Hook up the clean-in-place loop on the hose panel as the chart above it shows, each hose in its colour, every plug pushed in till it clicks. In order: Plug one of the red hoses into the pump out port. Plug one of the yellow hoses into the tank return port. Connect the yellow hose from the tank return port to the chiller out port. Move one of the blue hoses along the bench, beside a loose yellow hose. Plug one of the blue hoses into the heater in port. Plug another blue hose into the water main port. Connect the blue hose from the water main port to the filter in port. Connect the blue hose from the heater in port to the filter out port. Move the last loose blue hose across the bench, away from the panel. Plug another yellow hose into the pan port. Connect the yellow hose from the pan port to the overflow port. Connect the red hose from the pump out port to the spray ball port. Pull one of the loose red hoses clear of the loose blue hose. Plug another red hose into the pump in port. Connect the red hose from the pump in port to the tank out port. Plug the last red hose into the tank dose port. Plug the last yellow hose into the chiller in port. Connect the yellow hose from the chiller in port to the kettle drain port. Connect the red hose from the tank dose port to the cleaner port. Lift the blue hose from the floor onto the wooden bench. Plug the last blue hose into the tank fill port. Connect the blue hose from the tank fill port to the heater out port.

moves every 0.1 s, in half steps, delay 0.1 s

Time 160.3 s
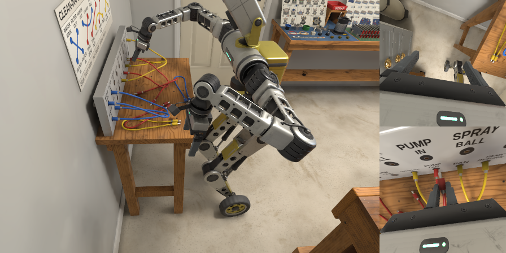C544 R428666566451587494488501599016e516615607 L505647385481598497486500599110e578619360

R484484565499512508500
R482494535501506504500
R486500511501502502500
R489502499
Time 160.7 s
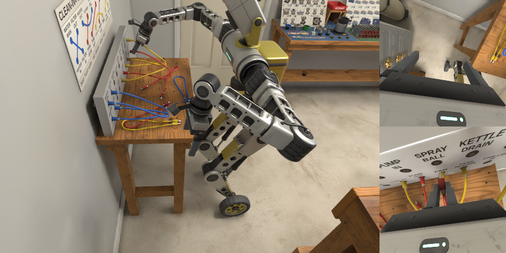C544 R425665575447585497494500600016e518616609 L505647385481598497486500599110e578619360

R489502496
R490502498
hold
R497500500
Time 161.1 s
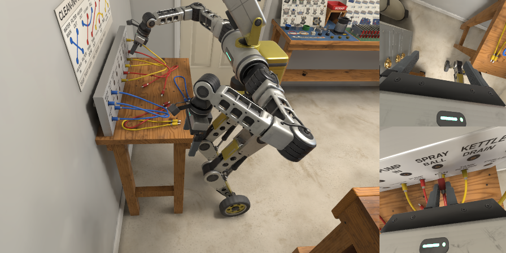C544 R423665574447585497494500600016e516616608 L505647385481598497486500599110e578619360

hold
hold
hold
R493498498
R485498494
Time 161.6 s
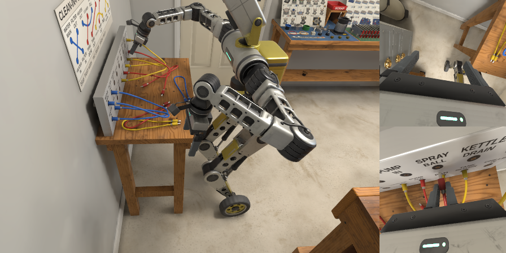C544 R422665574447585497494500600016e516616608 L505647385481598497486500599110e578619360

R485500494
R489500499
R490500500
R490500498
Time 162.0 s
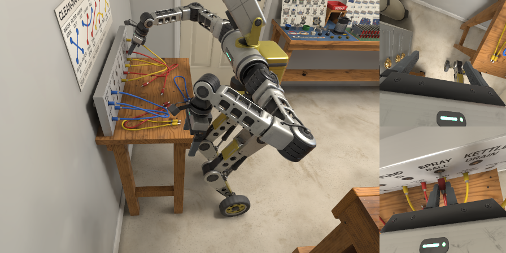C544 R420665574447585497494500600016e513616606 L505647385481598497486500599110e578619360

R486500499
R482500500
R482502500
R483502501
